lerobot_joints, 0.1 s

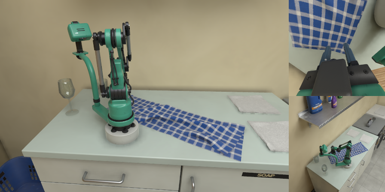R joints -54 -2 135 1 95 107, 127 179 83, -6 -6 -100, -80 -60 8, 34. Camera -315 -536 484, 57 69 -44, 77 -64 -2
{"j1.pos": -53.9, "j2.pos": -2.1, "j3.pos": 135.3, "j4.pos": 0.9, "j5.pos": 94.6, "j6.pos": 107.1, "grip.pos": 45}

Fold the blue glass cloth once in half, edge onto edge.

{"j1.pos": -42.8, "j2.pos": -7.4, "j3.pos": 133.4, "j4.pos": 0.0, "j5.pos": 93.6, "j6.pos": 90.4, "grip.pos": 45}
